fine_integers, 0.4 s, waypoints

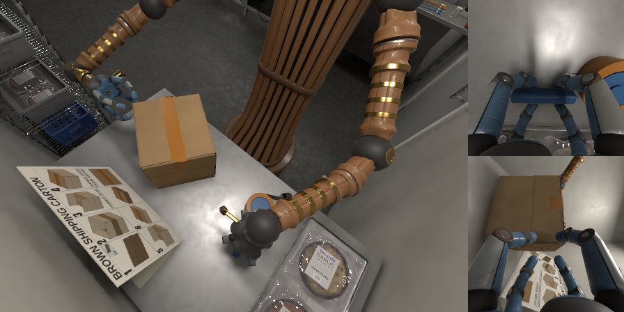R 661 -362 1040, -3 100 0, 71 2 71, 60, tips 0 -40 179, 40 0 179, 0 40 179, -40 0 179. L 784 264 916, 0 0 -100, -75 -67 0, 62, tips 0 41 179, 39 1 178, -1 -41 178, -42 -1 179. Base. Camera 904 208 1700, -41 -18 -89, -56 82 9
66136,-36213,104010,-7024,-17625,-17402,5995,0,-4000,17912,4007,-18,17942,-7,3955,17917,-3984,10,17917,78412,26360,91596,-28653,12826,26,6167,0,4051,17861,3911,65,17802,-85,-4076,17813,-4160,-79,17857,0,0,0

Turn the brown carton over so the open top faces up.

66128,-36168,104061,-7002,-17656,-17410,5994,0,-3981,17906,4015,-25,17941,-7,3963,17912,-3953,10,17914,78447,26336,92020,-28654,12824,30,6081,0,4005,17872,4034,86,17772,-96,-3994,17840,-3968,-34,17853,-7,-4,-6
